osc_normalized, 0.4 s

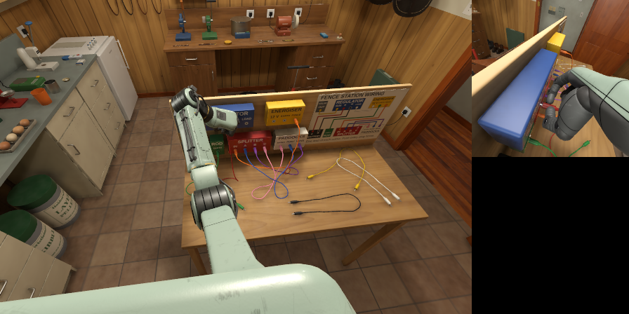R 78 757 264, 2 36 -93, 100 -5 0, 0, tips 22 42 128, 30 66 131, 8 54 76, -13 51 68. Base. Head 83 48. Camera 40 76 847, 8 66 -74, 99 -12 0

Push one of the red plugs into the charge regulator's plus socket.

[0.000, 0.002, 0.000, 0.000, 0.000, 0.000, 1.00, 0.008, 0.001, -0.001, 0.001, -0.004, -0.008, 0.000, 0.000, 0.000, 0.000, 0.000, 0.000, 0.000, 0.000, 0.000, 0.000, 0.000]
